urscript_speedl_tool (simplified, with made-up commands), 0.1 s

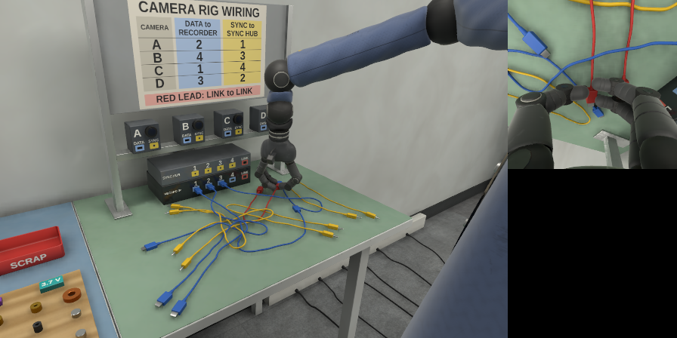R 83 464 980, 2 99 15, -91 -4 42, 6, tips 0 -17 158, 15 8 161, -15 16 160. Base. Camera 1296, 1 38 93, 100 -2 0

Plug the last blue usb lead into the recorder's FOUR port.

speedl(in_tool([-0.003, -0.013, 0.042, 0.13, -0.04, 0.95]), a=5)
rq_move(255)
set_thumb([0.000, 0.000, 0.000])
set_index([0.000, 0.000, 0.000])
set_middle([0.000, 0.000, 0.000])
set_base([0.000, 0.000, 0.00])
